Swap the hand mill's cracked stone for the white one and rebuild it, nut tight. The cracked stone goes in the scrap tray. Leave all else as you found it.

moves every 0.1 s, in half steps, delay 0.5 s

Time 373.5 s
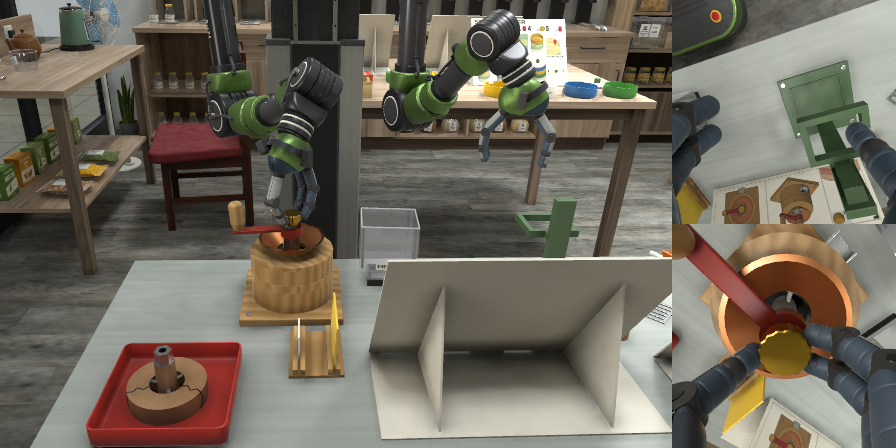C525 R479605488501600499564500577026t500478645i512523647m488520646e442579568 L587586519499600500594501466092t500555646i512446647m488446647e542580589

hold
hold
R497502505502502501500
hold
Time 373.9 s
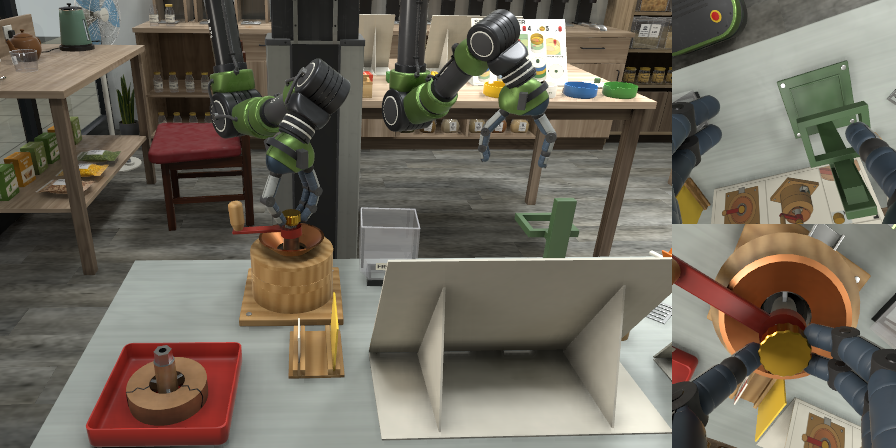C525 R479605488501600500580500561026t500478645i512523647m488520646e444578565 L587586519499600500594501466092t500555646i512446647m488446647e542580589

hold
R497498505
R499496506
hold
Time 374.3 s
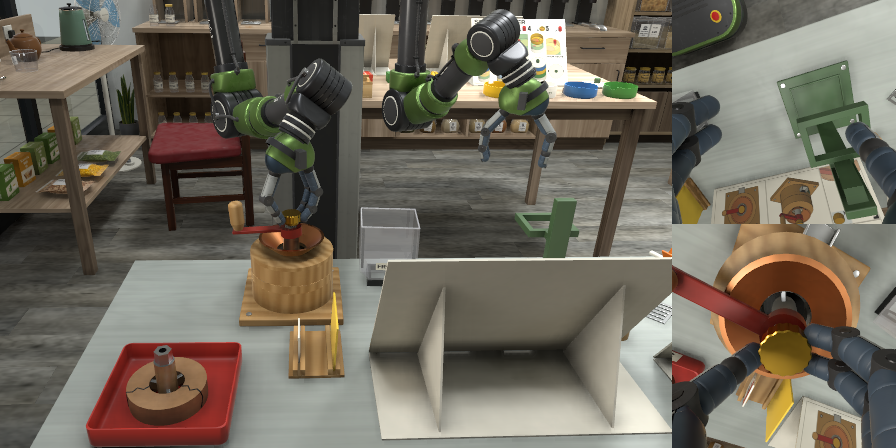C525 R479605488501600499583500556026t500478645i512523647m488520646e445578564 L587586519499600500594501466092t500555646i512446647m488446647e542580589

hold
hold
hold
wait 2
R498498503t500511497i500490497m500493498
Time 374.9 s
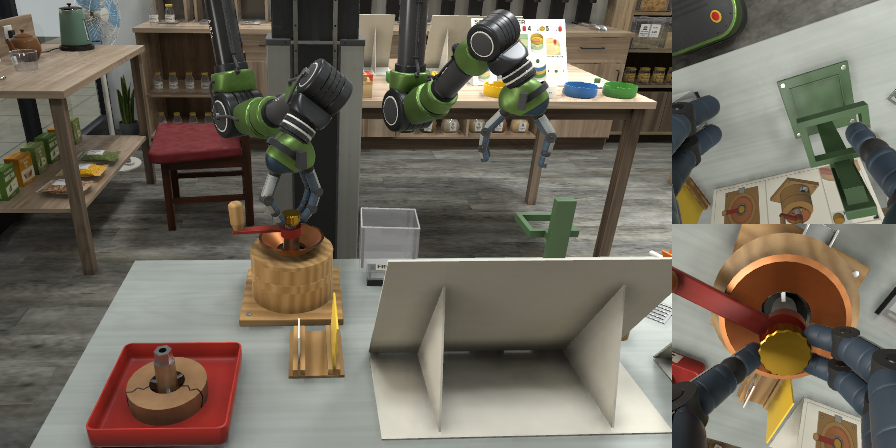C525 R479605488500600500583500556026t500478645i512523647m488520646e445578564 L587586519499600500594501466092t500555646i512446647m488446647e542580589

Rt500504499i500496499m500497499
Rt500499500i500501500m500501500
Rt500498500i500502500m500502500
Rt500497500i500503500m500503500
R498500503t500496500i500504500m500504500
Rt500494499i500505500m500507500
Rt500496500
Ri500502500m500504501
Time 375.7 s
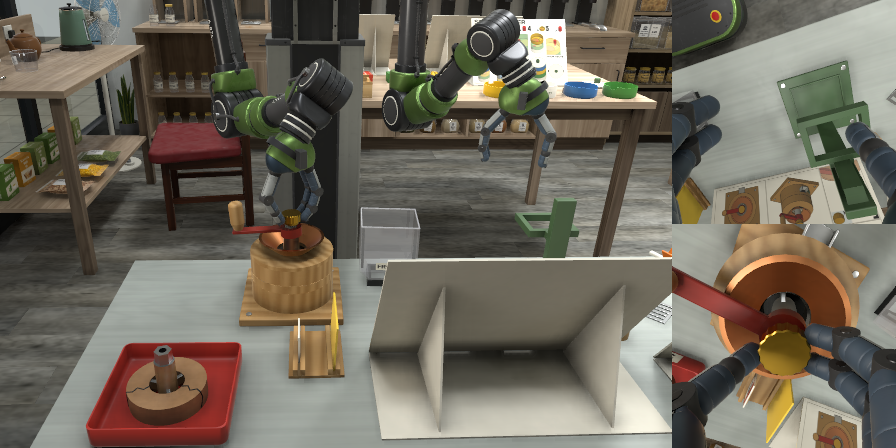C525 R479605488500600500583500556030t500475646i512524647m488522646e445577564 L587586520499600500594501466092t500555646i512446647m488446647e542580589

hold
hold
hold
R499498502500494500500
R499498502501486498500
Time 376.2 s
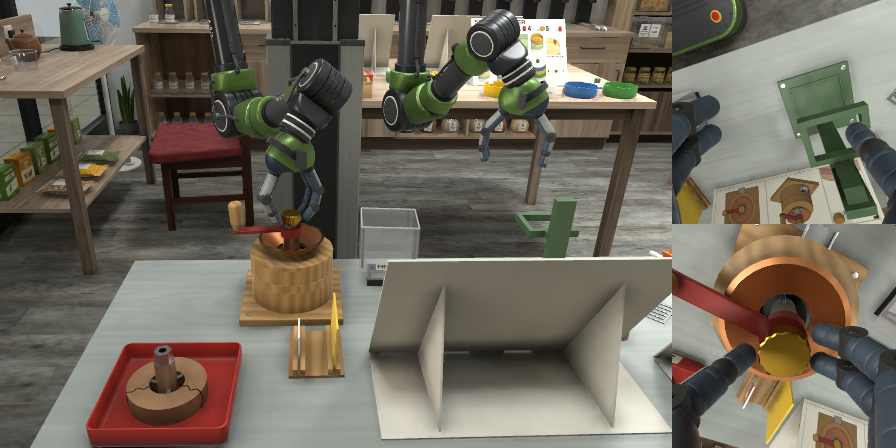C525 R479605489500600500583500556041t500470645i512529647m488527646e445578564 L587586520499600500594501466092t500555646i512446647m488446647e542580589

R499498502501474498500
R498498503498466499500
R498500503498460499500
R499498502498458499500
R499500502500458500500
R499498502500458500500
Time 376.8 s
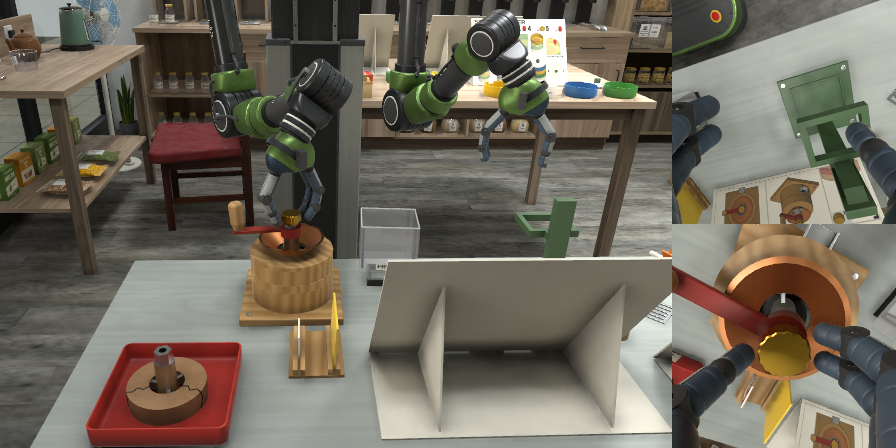C525 R479605489500600500581500558043t500469646i512529647m488529647e445578564 L587586520499600500594501466092t500555646i512446647m488446647e542580589

R499498502498458499500
R498498503498458499500
R498498503498458499500
R498498503500458500500
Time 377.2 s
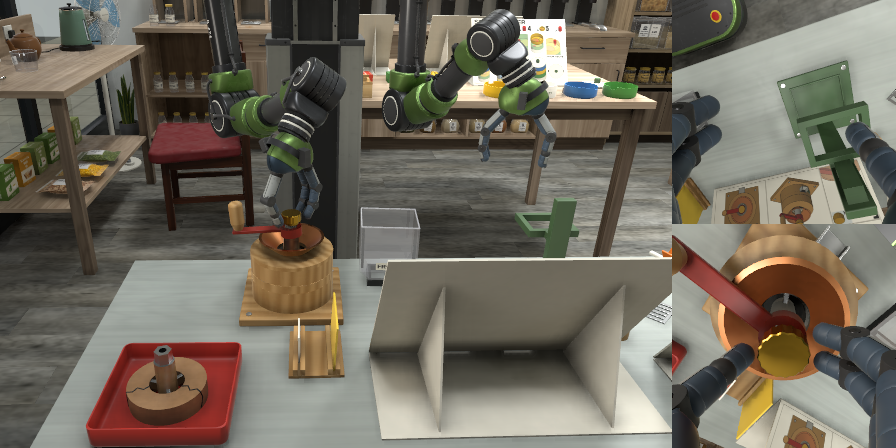C525 R479605489501600500567499574043t500469646i512529647m488529647e442578567 L587586520499600500594501466092t500555646i512446647m488446647e542580589

R499500502500456500500
R499498502498458499500
R499498502498458499500
R499498502498458499500
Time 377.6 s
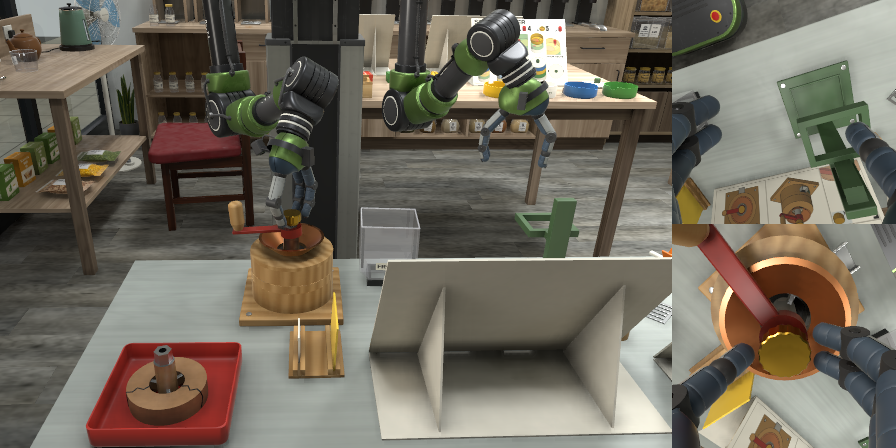C525 R479605489501600500546499589043t500469646i512529647m488529647e440579570 L587586519499600500594501466092t500555646i512446647m488446647e542580589

R499498502500458500500
R497498501500458500500
R499498502500462500500
R499500502498466499500
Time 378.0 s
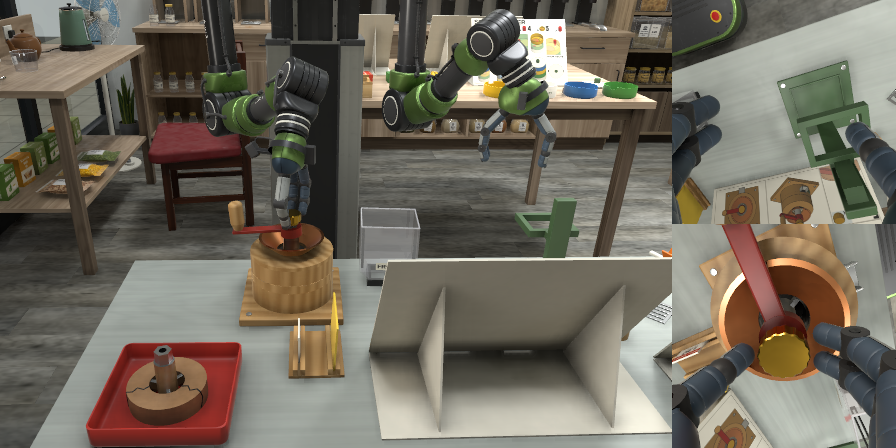C525 R479605489500600501523499597043t500469646i512529647m488529647e438579573 L587586520499600500594501466092t500555646i512446647m488446647e542580589

R499500502498474499500
R498500503498482499500
hold
hold
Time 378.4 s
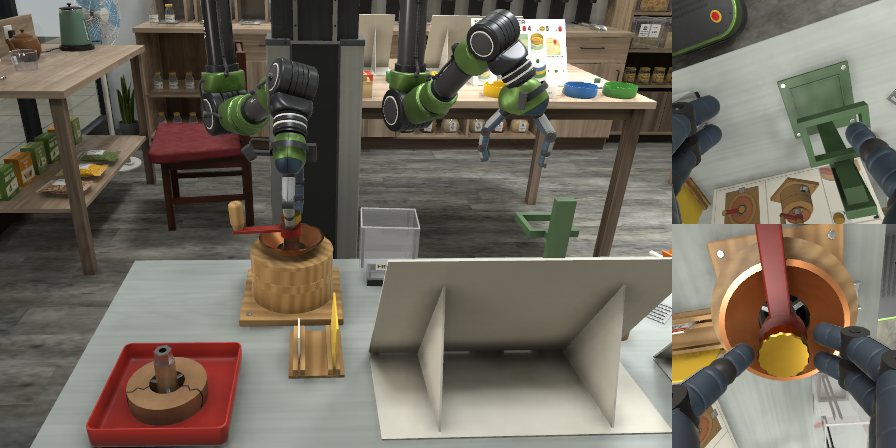C525 R479604489500600501498499600043t500469646i512529647m488529647e436580575 L587586520499600500594501466092t500555646i512446647m488446647e542580589

hold
hold
Rt500506500i500495500m500495500
hold
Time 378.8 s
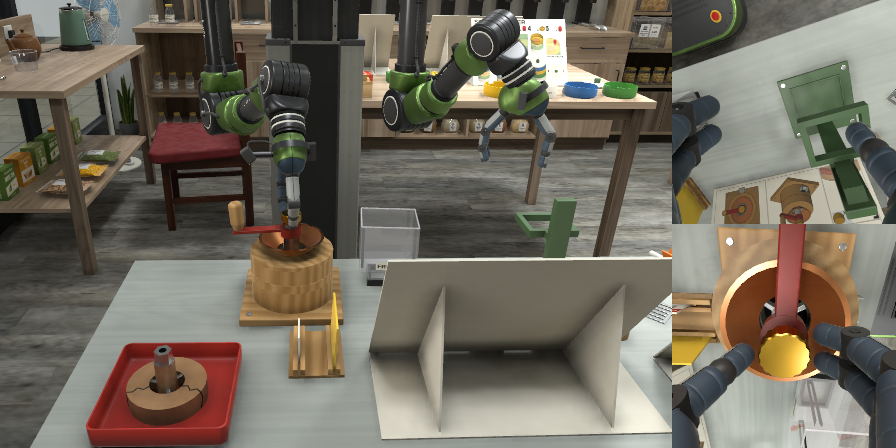C525 R479604489500600500481500598043t500469646i512529647m488529647e435580576 L587586520499600500594501466092t500555646i512446647m488446647e542580589

Rt500506500i500495500m500494500
Rt500506500i500495500m500494500
Rt500501500i500495500m500494500
Ri500495500m500494500
Ri500498500m500499500
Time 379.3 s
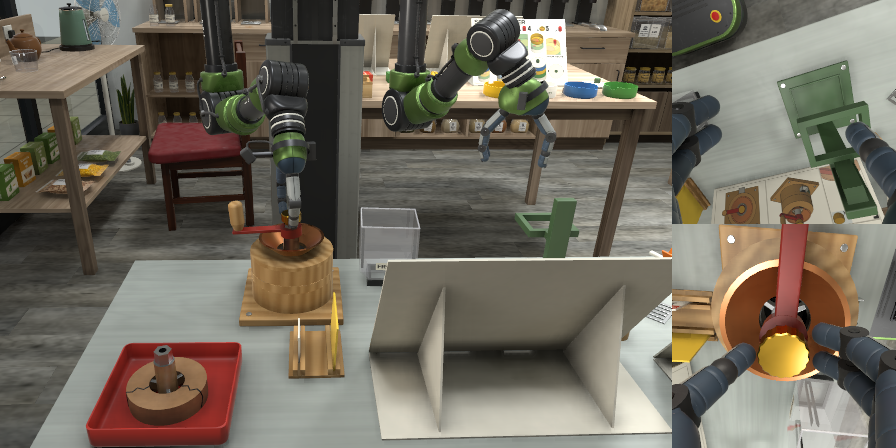C525 R479605489501600500479500598038t500472646i512527647m488527647e435580576 L587586519499600500594501466092t500555646i512446647m488446647e542580589

Rt500509497i500496498m500496498
Rt500515495i500493497m500492497
Rt500519493i500489496m500488496
R499498502500506500500t500518494
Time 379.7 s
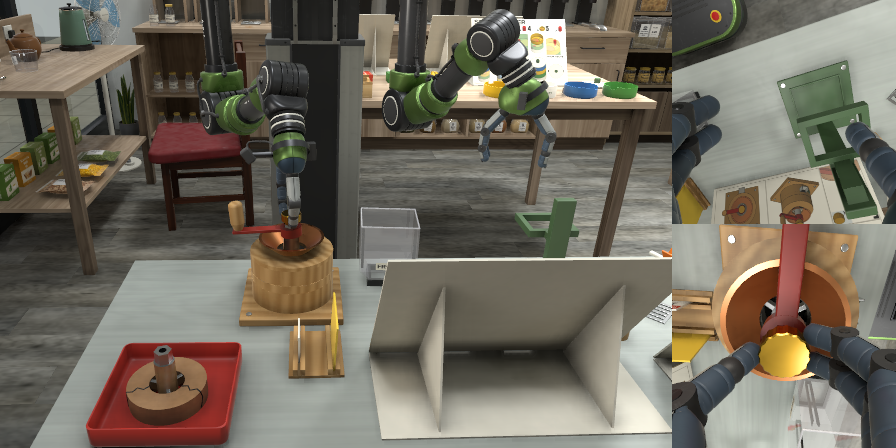C525 R479604489501600500480500598030t500475646i512522647m488522647e435580576 L587586519499600500594501466092t500555646i512446647m488446647e542580589

R500498504500516500500
R500496504500532500500t500516495
R500498504500548500500
R498498503500560500500
R498498503500566500500
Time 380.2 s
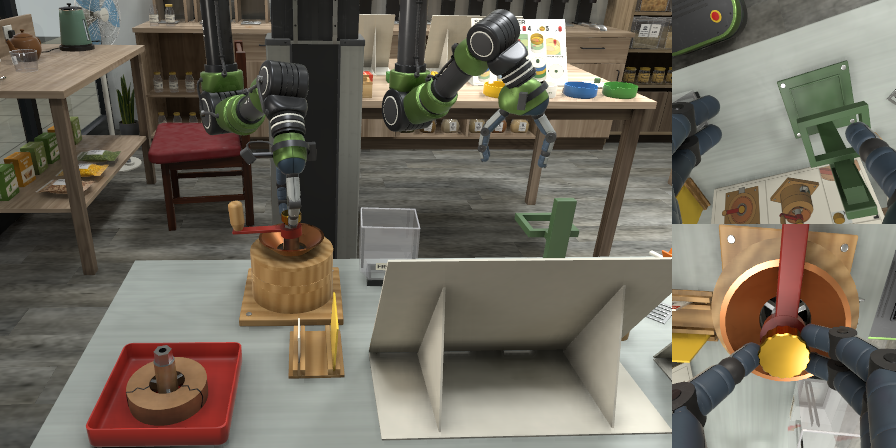C525 R479605489501600500480500598027t500477645i512521646m488520647e435580576 L587586519499600500594501466092t500555646i512446647m488446647e542580589

R500498504500570500500
R500498504500572500500
R500498504500572500500
R501498503500572500500
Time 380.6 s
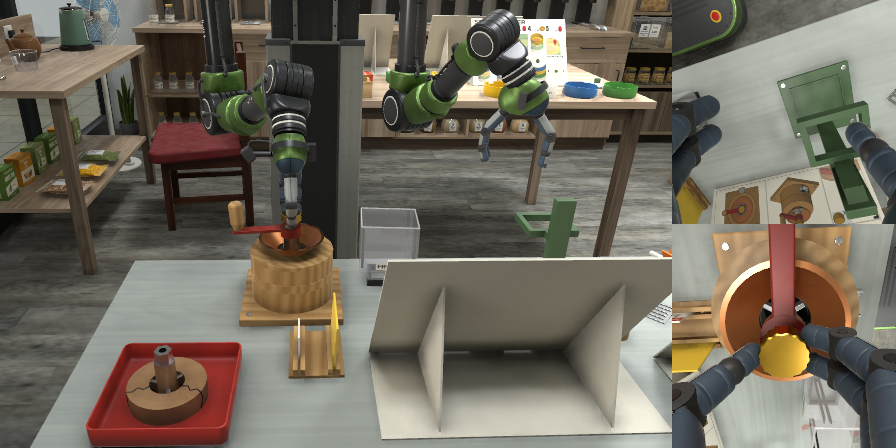C525 R479605489500600500495500600027t500477645i512520646m488520647e436580575 L587586519499600500594501466092t500555646i512446647m488446647e542580589

R501496503500568500500
R501496503502564501500
R501498503502554501500
R501496503500546500500
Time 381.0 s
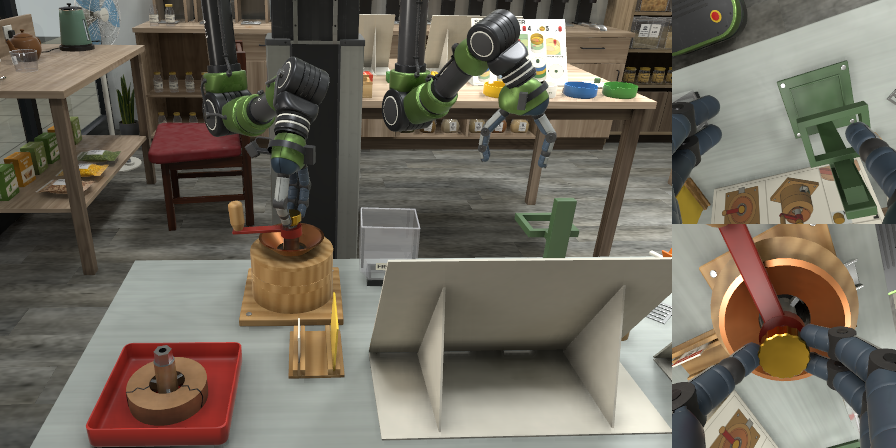C525 R479605489501600500534500594027t500476645i512520646m488520647e438579572 L587586519499600500594501466092t500555646i512446647m488446647e542580589

R501498503500532500500
R501496503500518500500
Rt500508498i500495499m500494499
Rt500499500i500499500m500499500
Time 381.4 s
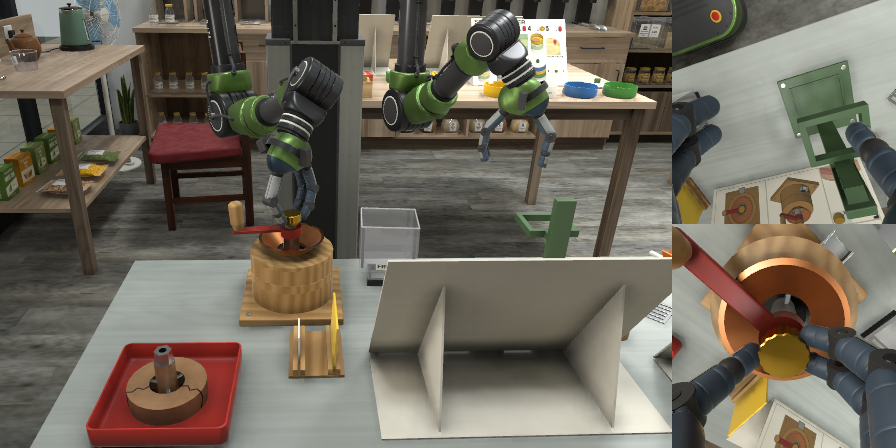C525 R479605489501600500568499574026t500477645i512520646m488520647e442578567 L587586519499600500594501466092t500555646i512446647m488446647e542580589

Rt500498500i500501500m500501500
Rt500498500i500503500m500503500
Rt500497500i500504500m500504500
Rt500495500i500507500m500508500
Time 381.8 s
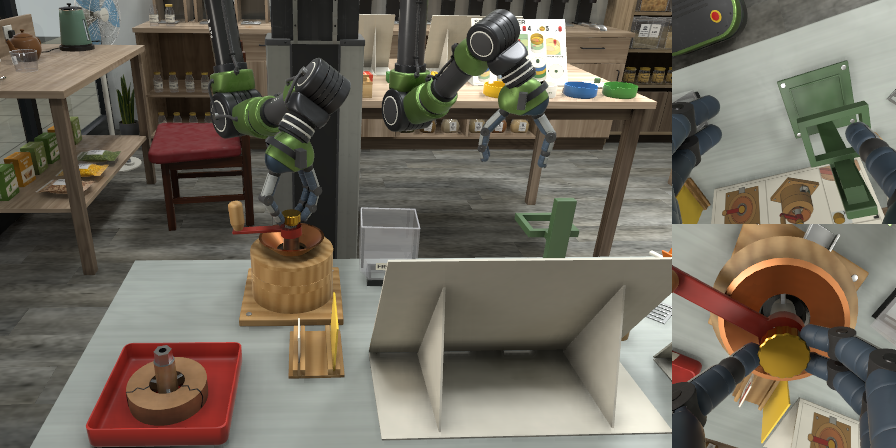C525 R479605489501600500582499558026t500477645i512520646m488520647e444578565 L587586519499600500594501466092t500555646i512446647m488446647e542580589

Rt500495500
Rt500498500
Ri500502500
hold
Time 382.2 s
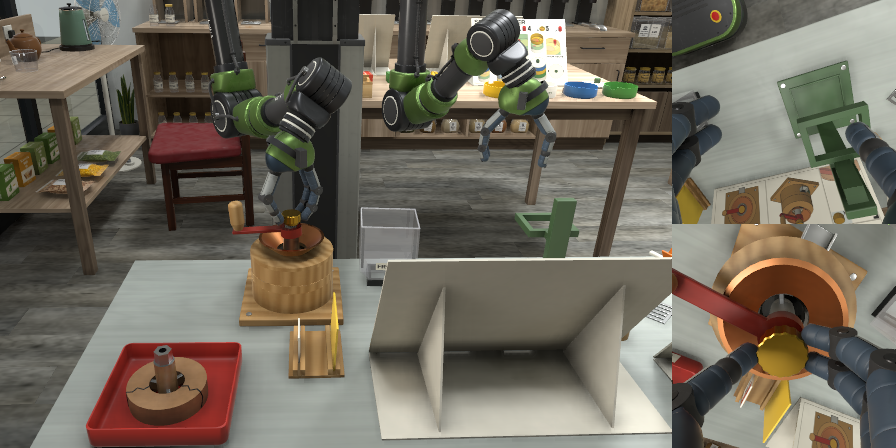C525 R479604489501600500582499557031t500473646i512521647m488521647e445578564 L587586520499600500594501466092t500555646i512446647m488446647e542580589

R498500503500488500500i500501500
R499500502500466500500
R499500502500436500500
R497498501498406499500
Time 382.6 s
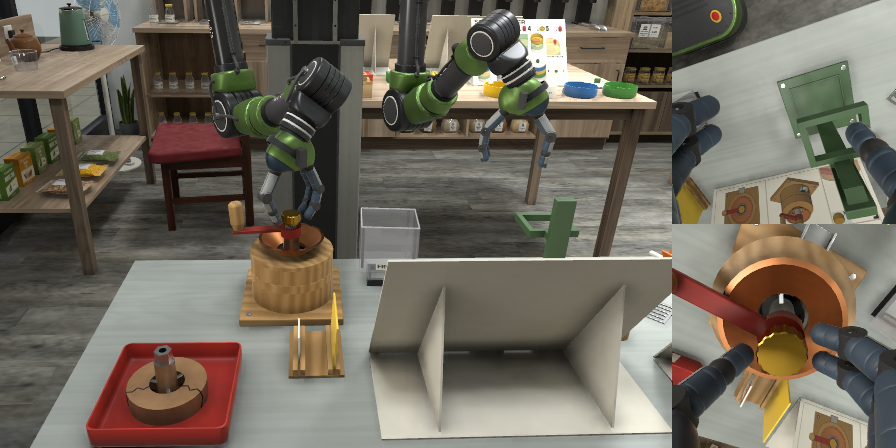C525 R479604489501600500582499557043t500469646i512528647m488529647e445578564 L587586520499600500594501466092t500555646i512446647m488446647e542580589

R496498502498384499500
R496498502498374499500
R499498502497382498500
R499498502497402498500
R499498502497430498500
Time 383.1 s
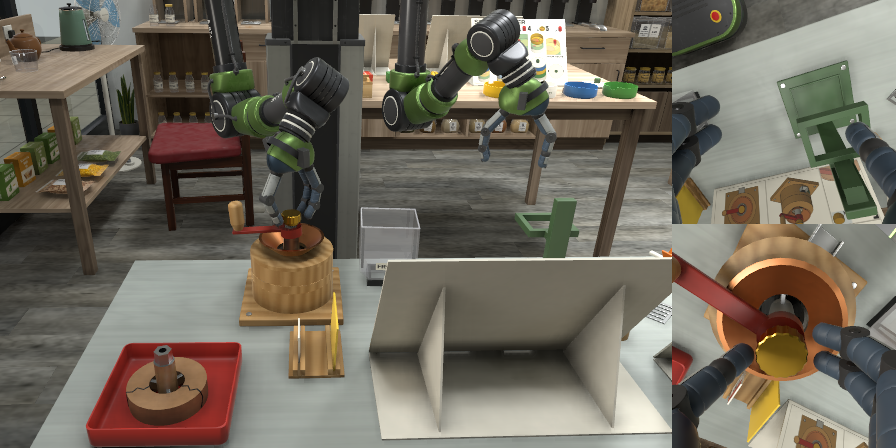C525 R479605489501600501571499570043t500469646i512529647m488529647e443578566 L587586519499600500594501466092t500555646i512446647m488446647e542580589

hold
R499500502498484499500
hold
hold
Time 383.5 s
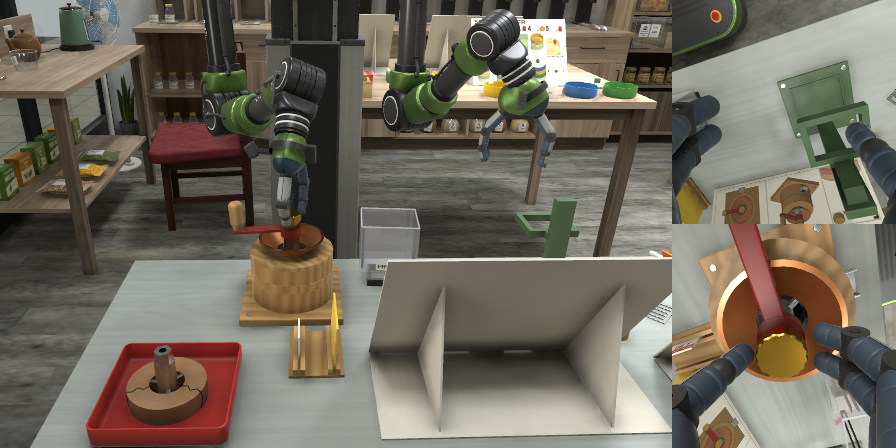C525 R479605489500600501510499599043t500469646i512529647m488529647e437580574 L587586520499600500594501466092t500555646i512446647m488446647e542580589

hold
Rt500505500i500496500m500495500
Rt500506500i500495500m500494500
Ri500495500
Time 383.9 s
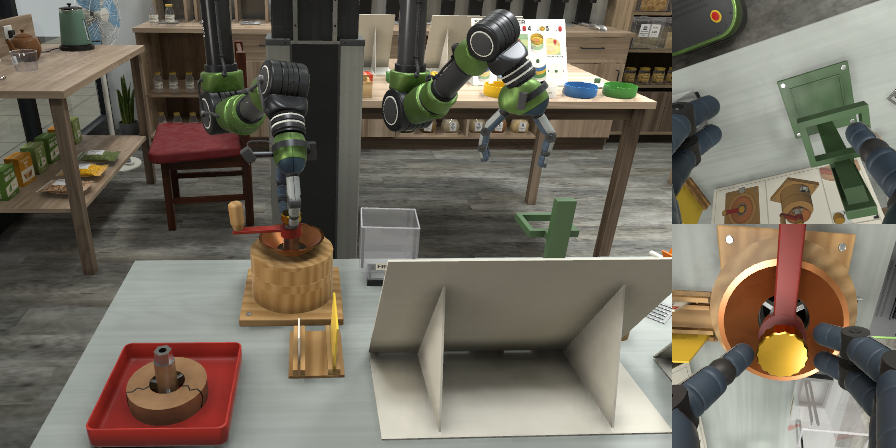C525 R479604489501600500480500598043t500469646i512529647m488529647e435580576 L587586519499600500594501466092t500555646i512446647m488446647e542580589

Rt500506500i500495500m500494500
Rt500501500i500495500m500494500
Ri500495500m500494500
Ri500495500m500494499
Rt500506498i500498499m500497499
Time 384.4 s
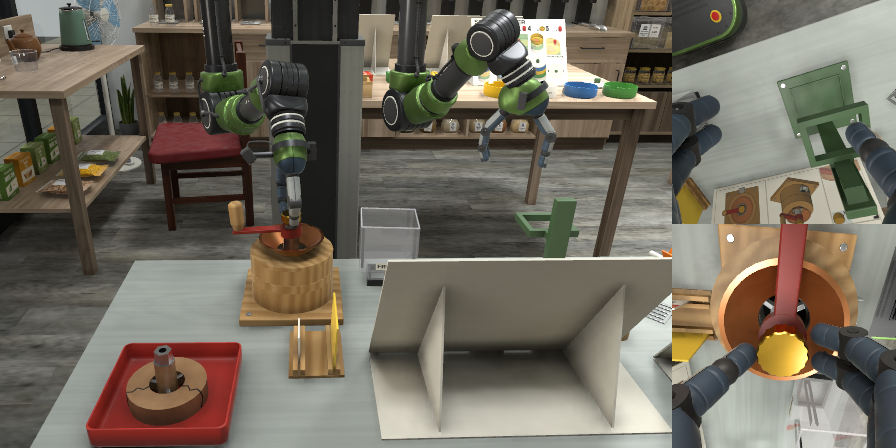C525 R479605489501600500479500598037t500473646i512527647m488526647e435580576 L587586520499600500594501466092t500555646i512446647m488446647e542580589

Rt500513496i500495498m500494497
Rt500518494i500491497m500490496
R499498502500502500500t500518494i500490497m500489496
R499498502500512500500
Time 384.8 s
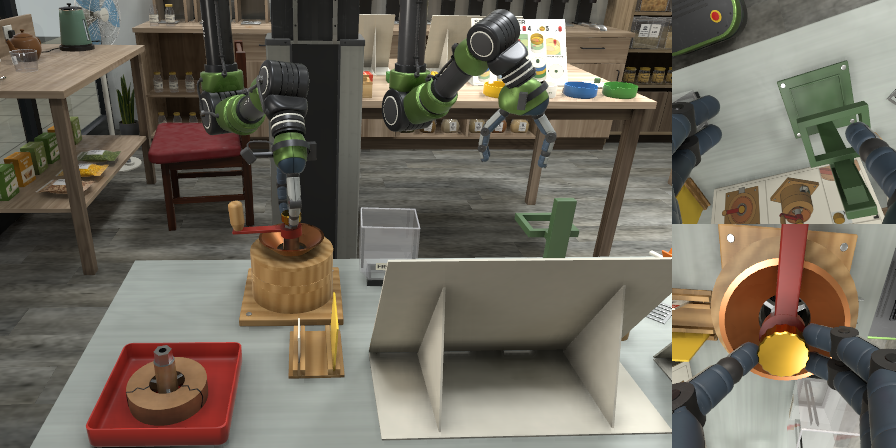C525 R479605489501600500479500598030t500474646i512522647m488520647e435580576 L587586519499600500594501466092t500555646i512446647m488446647e542580589

R498498503500524500500i500489496
R498498503500540500500t500516495
R498496503500554500500
R498496503500564500500
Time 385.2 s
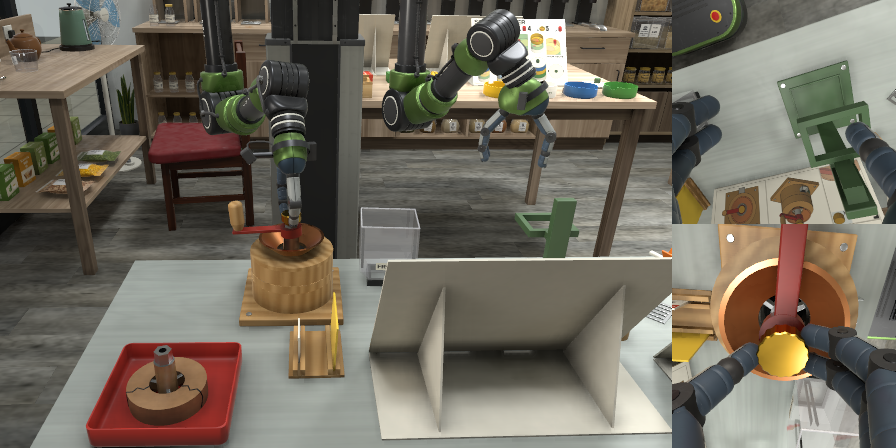C525 R479605489501600500479500598027t500476645i512521646m488519646e435580576 L587586519499600500594501466092t500555646i512446647m488446647e542580589

R498496503500568500500
R498496503500570500500
R498496503500572500500
R499498502500572500500
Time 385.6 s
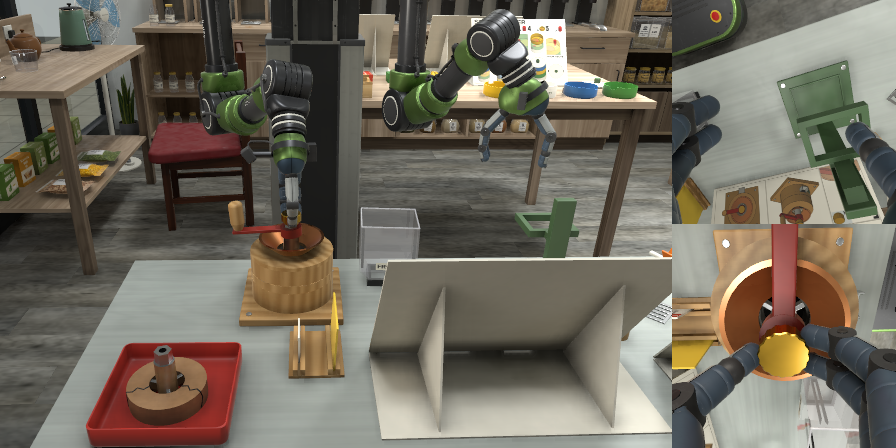C525 R479605489501600500491500600026t500476645i512520646m488519646e435580576 L587586519499600500594501466092t500555646i512446647m488446647e542580589

R499498502502572501500
R498498503501566503500
R498498503501558503500
R498498503500548500500
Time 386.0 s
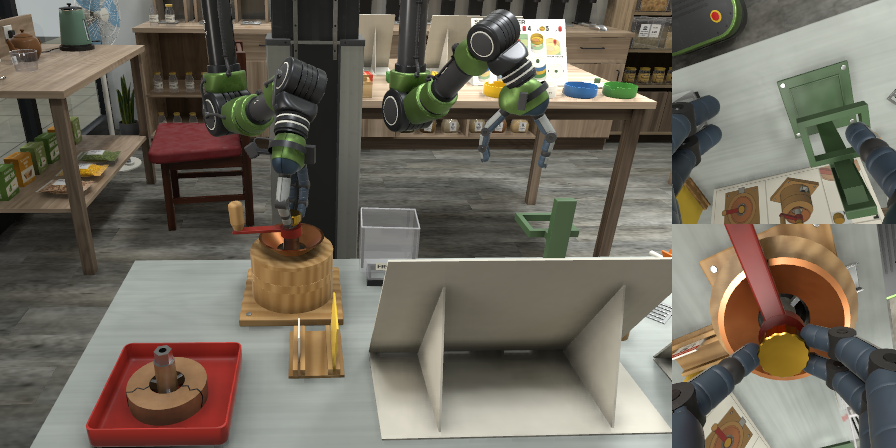C525 R479605489501600500528499596026t500476645i512520646m488519646e438579573 L587586519499600500594501466092t500555646i512446647m488446647e542580589

R498498503500540500500
R498498503500526500500
Rt500512496i500492497m500491497
Rt500504499i500497499m500497499
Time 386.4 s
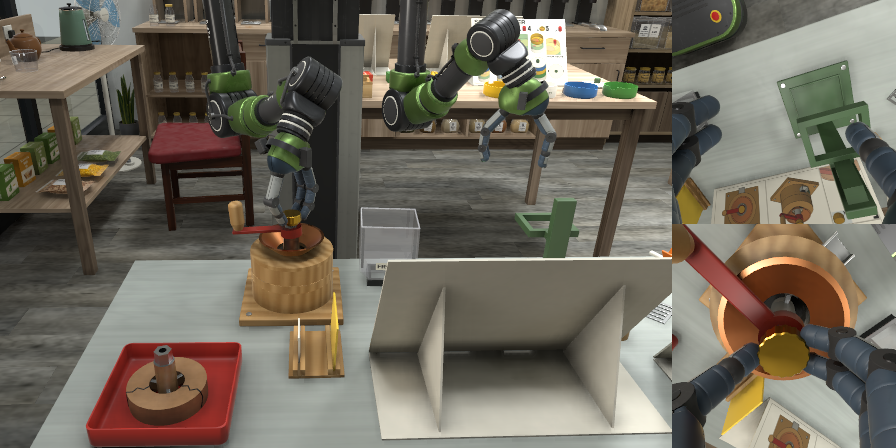C525 R479605489501600500565499576026t500476645i512520646m488519646e442579568 L587586519499600500594501466092t500555646i512446647m488446647e542580589

Rt500499500i500501500m500501500
Rt500498500i500502500m500502500
Rt500497500i500503500m500503500
R498498503t500496500i500504500m500504500
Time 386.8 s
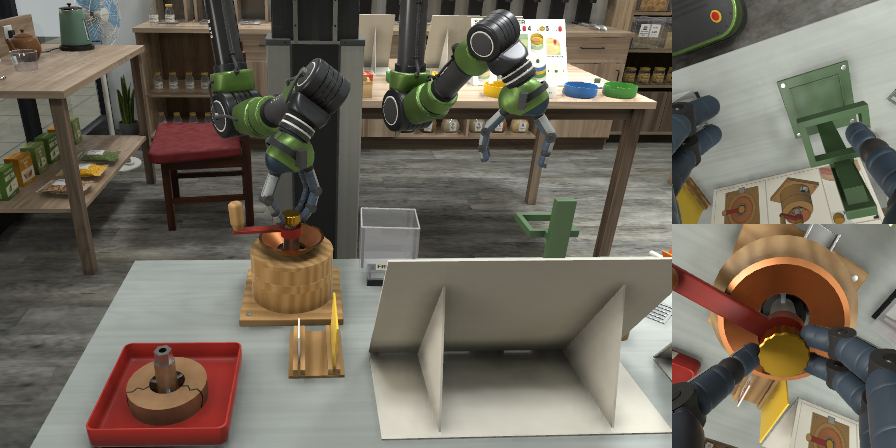C525 R479605489501600500581500558026t500476645i512520646m488519646e444578565 L587586519499600500594501466092t500555646i512446647m488446647e542580589

Rt500494500i500506500m500508500
Rt500497500
Rt500499500i500504500
Rm500502500
R499500502500496500500
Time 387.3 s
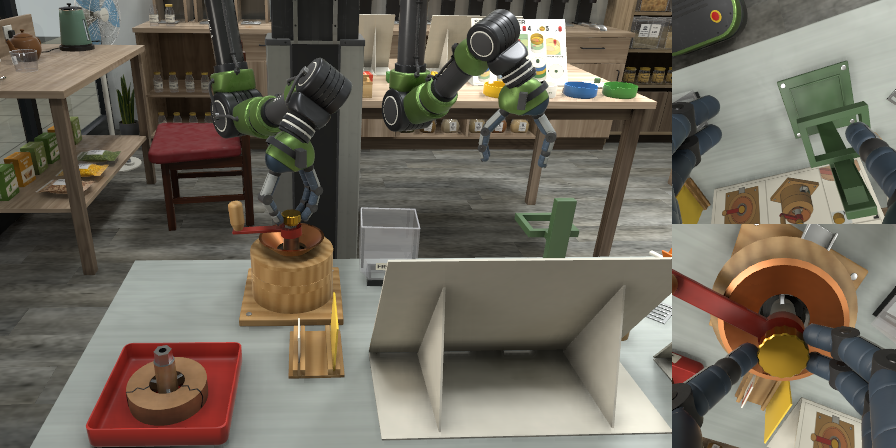C525 R479605489501600500583500557032t500473645i512523646m488522647e445578564 L587586520499600500594501466092t500555646i512446647m488446647e542580589

R499500502500476500500
R501498503500452500500
R499498502500418500500
R499498502498394499500
R497498501498378499500
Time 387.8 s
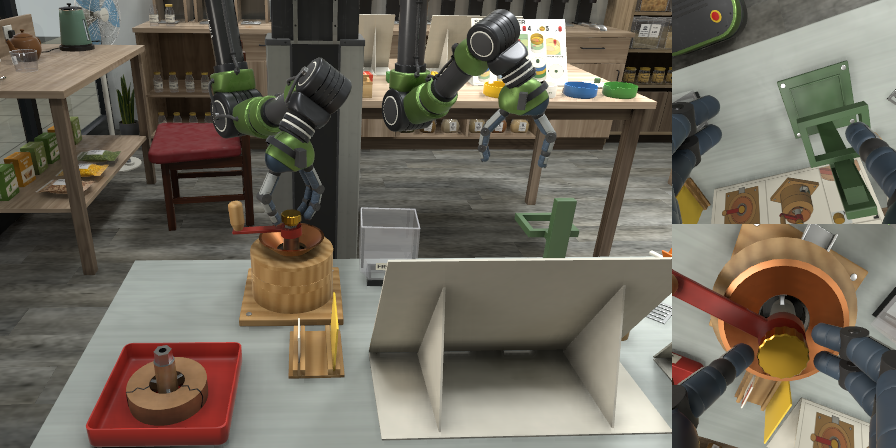C525 R479605489501600500582500557043t500469645i512528646m488529647e445578564 L587586520499600500594501466092t500555646i512446647m488446647e542580589

R499498502498376499500
R499498502497390498500
R500498500497414498500
R498498499497446498500
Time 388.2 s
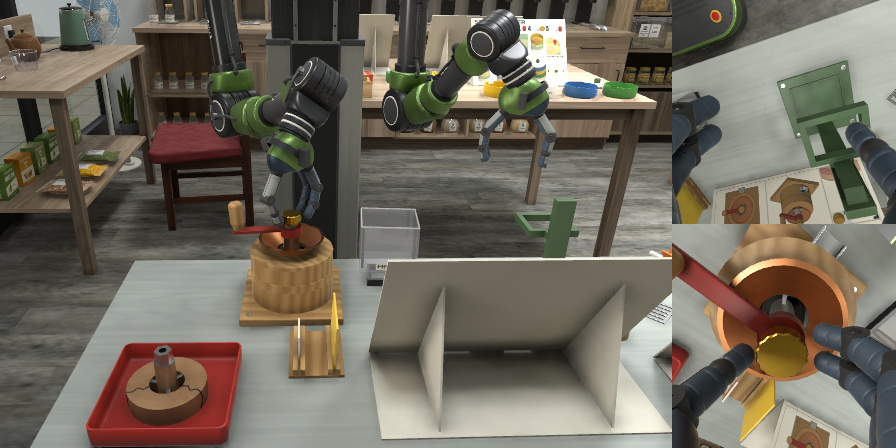C525 R479605489500600501566499575043t500470645i512529646m488529647e442578567 L587586519499600500594501466092t500555646i512446647m488446647e542580589

R500498500498474499500
R499500502
hold
hold
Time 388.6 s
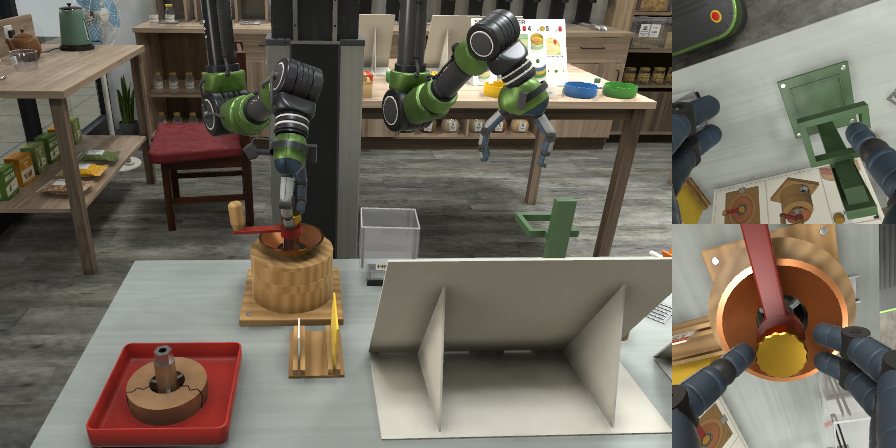C525 R479605489500600501503499600043t500470645i512529646m488529647e436580574 L587586520499600500594501466092t500555646i512446647m488446647e542580589

hold
Rt500505500i500496500m500495500
hold
Rt500505500i500496500m500495500
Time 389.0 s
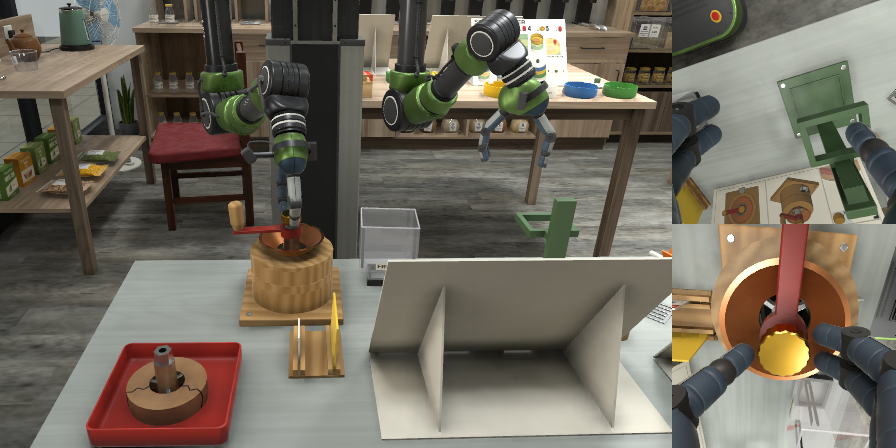C525 R479605489500600500479500598043t500470645i512529646m488529647e435580576 L587586519499600500594501466092t500555646i512446647m488446647e542580589

Rt500505500i500496500m500495500
Rt500501500i500496500m500495500
Rt500499500i500496501m500495500
Rt500499500i500496501m500495500
Rt500502500i500501500m500499500
